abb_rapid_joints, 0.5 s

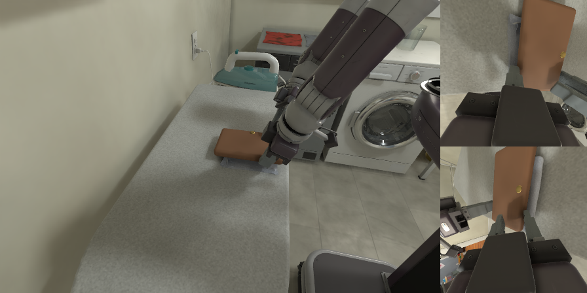R joints 6 14 63 78 86 44 -90, 479 -79 930, 33 66 -67, 26 -75 -61, 43. L joints -16 44 0 113 -102 -8 116, 495 32 916, 29 -23 -93, -10 -97 21, 0. Torso joints 736. Camera 522 494 1314, 15 -77 -62, -98 -21 3
T_ROB_R: MoveAbsJ [6.2,14.4,63.3,77.8,86.0,44.1,-90.3], vmax, fine, tool0;
T_ROB_R: g_MoveTo 42.9;
T_ROB_L: MoveAbsJ [-16.0,44.5,0.2,113.1,-102.2,-8.1,115.7], vmax, fine, tool0;
T_ROB_L: g_MoveTo 0.0;
Set_torso [736.5];

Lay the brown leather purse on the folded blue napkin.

T_ROB_R: MoveAbsJ [6.0,16.3,64.6,75.8,88.0,45.3,-92.5], vmax, fine, tool0;
T_ROB_R: g_MoveTo 40.0;
T_ROB_L: MoveAbsJ [-16.2,44.2,4.1,110.4,-93.4,-9.2,106.8], vmax, fine, tool0;
